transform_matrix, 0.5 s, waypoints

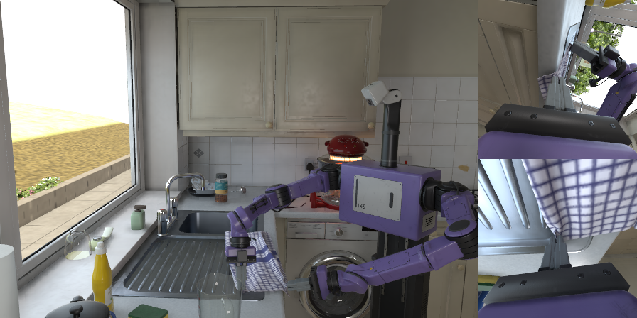R 698 -138 34, 16 23 -96, -82 57 -1, 2. L 562 -42 23, 53 -81 -24, 14 -20 97, 2. Camera 1502 753 634, -66 -74 -15, -75 66 0
right matrix: -0.544 -0.823 0.165 0.698 -0.791 0.568 0.228 -0.138 -0.281 -0.006 -0.960 0.034; gripper: 0.002
left matrix: 0.837 0.136 0.530 0.562 0.547 -0.200 -0.813 -0.042 -0.005 0.970 -0.241 0.023; gripper: 0.002

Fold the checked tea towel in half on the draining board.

right matrix: -0.544 -0.823 0.165 0.706 -0.791 0.568 0.228 -0.143 -0.281 -0.006 -0.960 0.038
left matrix: 0.837 0.135 0.530 0.560 0.547 -0.199 -0.813 -0.041 -0.004 0.971 -0.240 0.026; gripper: 0.016
